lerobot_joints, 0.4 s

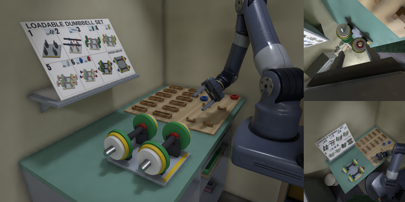R joints 47 48 110 57 78 -43, 359 -71 148, 32 87 -38, -54 -16 -82, 66. Torso joints 550. Base. Camera 28 791 517, 53 -76 -37, -83 -56 -3
{"j1.pos": 47.3, "j2.pos": 47.7, "j3.pos": 110.1, "j4.pos": 56.7, "j5.pos": 78.0, "j6.pos": -42.7, "grip.pos": 60, "t1.pos": 550.5, "forward.pos": 0.0, "left.pos": 0.0, "turn_left.pos": 0.0}

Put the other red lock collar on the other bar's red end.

{"j1.pos": 52.9, "j2.pos": 41.9, "j3.pos": 107.6, "j4.pos": 50.8, "j5.pos": 71.7, "j6.pos": -26.9, "grip.pos": 64, "t1.pos": 550.5, "forward.pos": 0.0, "left.pos": -0.1, "turn_left.pos": 0.0}
